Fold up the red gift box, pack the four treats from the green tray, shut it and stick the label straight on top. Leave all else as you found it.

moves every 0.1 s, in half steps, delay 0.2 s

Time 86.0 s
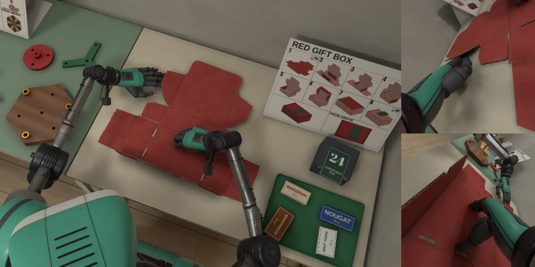C566 R502801366499600504409498541096t515486622i521606624m504606625r487607622l472604602e549771279 L454812430518598511404520481042t557409568i528356595m504347602r483355597l462377585e396769345

Li495504505
hold
Lt501500500i500501500
Lt502500500i503497497
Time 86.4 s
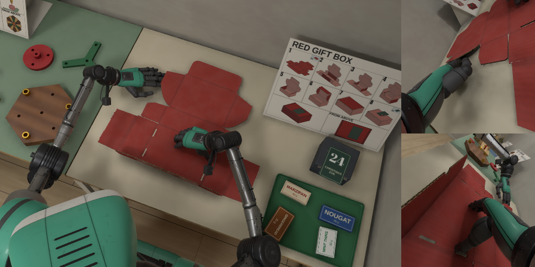C566 R502801366499600504409498541096t515486622i521606624m504606625r487607622l472604602e549771279 L454812430518598511404520481040t555409568i523360600m504347602r483355597l462377585e396769345

Lm500500501
Lt499500500i505496496m500499500
Li506496495
hold
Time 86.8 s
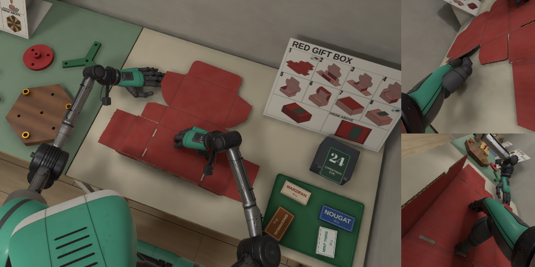C566 R502801366499600504409498541096t515486622i521606624m504606625r487607622l472604602e549771279 L454812430518598511404520481042t557409568i526357598m504346602r483355597l462377585e396769345

L508504501i504497495m500499498
Rm504494502 L519502495t501500500i500496495m500498498
L528500491t502500500i497496494m500498497
L532500491i493496494m500497496
